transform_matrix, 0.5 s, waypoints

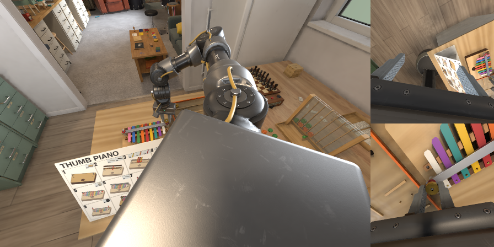R 386 -494 877, 0 0 -100, 95 31 0, 26. L 624 108 1279, 0 0 -100, 0 -100 0, 110. Head -66 52. Camera 81 -69 1498, 25 -56 -79, -91 -41 0
right matrix: -0.306 0.952 -0.001 0.386 0.952 0.306 0.003 -0.494 0.003 0.000 -1.000 0.877; gripper: 0.026
left matrix: 1.000 0.000 0.000 0.624 0.000 -1.000 0.000 0.108 0.000 0.000 -1.000 1.279; gripper: 0.110
head: -1.153 0.906

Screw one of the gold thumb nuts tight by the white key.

right matrix: -0.306 0.952 -0.001 0.386 0.952 0.306 0.003 -0.493 0.003 0.000 -1.000 0.874; gripper: 0.000
head: -1.151 0.906
